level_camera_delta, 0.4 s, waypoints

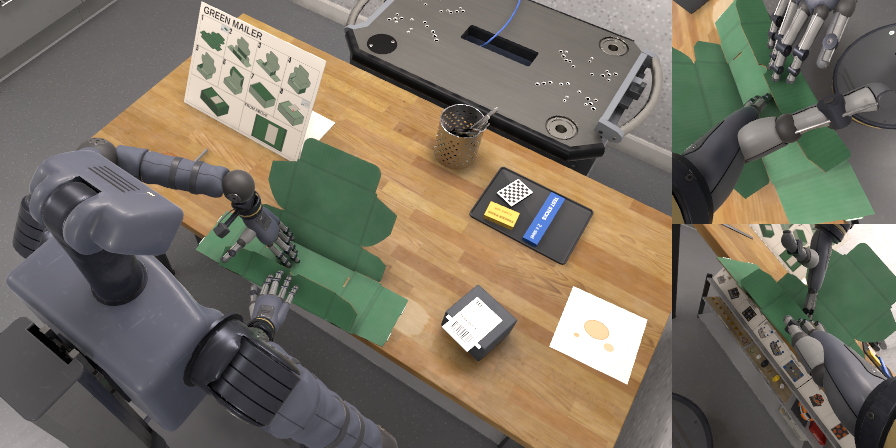R -157 1313 599, 4 98 17, 16 -18 97, 31, tips 55 104 74, 27 143 97, 5 156 95, -17 146 96, -40 123 85. L -205 1283 787, -38 91 18, -84 -42 34, 96, tips 122 -2 32, 27 -147 93, 4 -160 92, -18 -145 97, -38 -123 85. Base. Camera 2063, 0 83 55, 100 0 0

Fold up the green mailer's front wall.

R480485457495500501500m498499503r499500500l500501500 L494507499500503507500t500502499i500503504m507509512r500501501l500501501 B500500500
